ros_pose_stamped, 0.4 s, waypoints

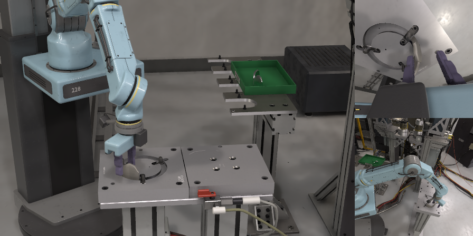R 667 -141 800, 0 -1 -100, 42 -91 1, 43. Base. Camera 1778 -792 1508, -74 53 -42, 58 81 0
pose: {position: {x: 0.6670, y: -0.1411, z: 0.7998}, orientation: {x: 0.976, y: 0.217, z: 0.000, w: 0.003}}
gripper: {position: 0.0429}
base: {forward: 0.0000, left: 0.0000, turn_left: 0.000}

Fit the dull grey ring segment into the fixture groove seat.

pose: {position: {x: 0.6554, y: -0.1406, z: 0.8718}, orientation: {x: 0.976, y: 0.217, z: -0.001, w: 0.002}}
base: {forward: -0.0002, left: 0.0000, turn_left: 0.000}
